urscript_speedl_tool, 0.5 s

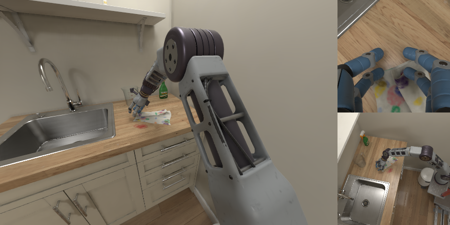R -225 343 661, -52 83 18, 34 0 94, 29, tips 18 -23 146, 18 22 146, -18 24 146, -18 -25 146. Base. Head -14 28. Camera 1294, 0 47 88, 100 0 0

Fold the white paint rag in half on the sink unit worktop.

speedl(in_tool([-0.011, 0.090, -0.138, -0.02, -0.10, 0.05]), a=5)
rq_move(195)
set_thumb([0.000, 0.000, 0.000])
set_index([0.000, 0.000, 0.000])
set_middle([0.000, 0.000, 0.000])
set_ring([0.000, 0.000, 0.000])
set_base([0.000, 0.000, 0.000])
set_head([0.00, 0.00])
